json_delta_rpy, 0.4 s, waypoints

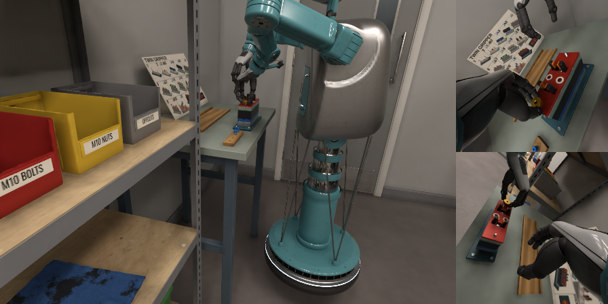R 410 -151 1017, 0 1 -100, 56 83 1, 52, tips 15 13 125, 24 80 125, 7 80 125. L 375 61 971, 0 -1 -100, -82 58 0, 19, tips 15 -29 125, 25 -63 126, 6 -62 125. Base. Camera 297 1230 1210, 11 -92 -37, -99 -13 3

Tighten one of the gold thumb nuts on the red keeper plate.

{"right": {"position": {"x": -0.2, "y": -0.2, "z": -0.7}, "rotation": {"roll": 0.0, "pitch": 0.1, "yaw": 0.0}, "grip": 0.55, "thumb": {"thumb_x": -0.1, "thumb_y": -0.4, "thumb_z": 0.0}, "index": {"index_x": 0.0, "index_y": 0.2, "index_z": 0.0}, "middle": {"middle_x": 0.2, "middle_y": 0.6, "middle_z": 0.0}}, "left": {"position": {"x": 1.1, "y": 0.0, "z": 0.1}, "rotation": {"roll": -0.1, "pitch": -0.3, "yaw": -5.1}, "grip": 0.07, "thumb": {"thumb_x": 0.3, "thumb_y": -4.2, "thumb_z": -1.1}, "index": {"index_x": -0.7, "index_y": 1.8, "index_z": 0.0}, "middle": {"middle_x": 0.1, "middle_y": 1.0, "middle_z": 0.0}}, "base": {"forward": 0.2, "left": 0.0, "turn_left": 0.0}}
